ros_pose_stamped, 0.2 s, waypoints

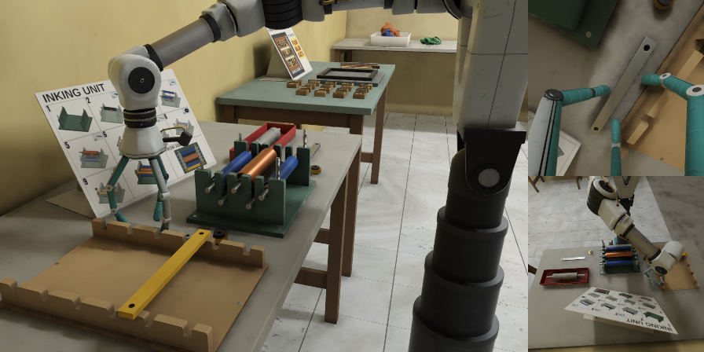R 622 90 30, 0 0 -100, 9 100 0, 68, tips 0 -18 200, 45 26 200, -45 26 200. Camera 179 836 457, 24 -90 -37, -97 -26 0
pose: {position: {x: 0.6220, y: 0.0900, z: 0.0296}, orientation: {x: -0.045, y: -0.999, z: 0.000, w: 0.001}}
gripper: {position: 0.0678}
thumb: {thumb_x: 0.0000, thumb_y: -0.0179, thumb_z: 0.1998}
index: {index_x: 0.0445, index_y: 0.0255, index_z: 0.1998}
middle: {middle_x: -0.0448, middle_y: 0.0257, middle_z: 0.1996}

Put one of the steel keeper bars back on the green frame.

pose: {position: {x: 0.6222, y: 0.0890, z: 0.0179}, orientation: {x: -0.045, y: -0.999, z: 0.000, w: 0.000}}
gripper: {position: 0.0680}
thumb: {thumb_x: 0.0000, thumb_y: -0.0184, thumb_z: 0.2004}
index: {index_x: 0.0449, index_y: 0.0253, index_z: 0.1996}
middle: {middle_x: -0.0448, middle_y: 0.0254, middle_z: 0.1991}
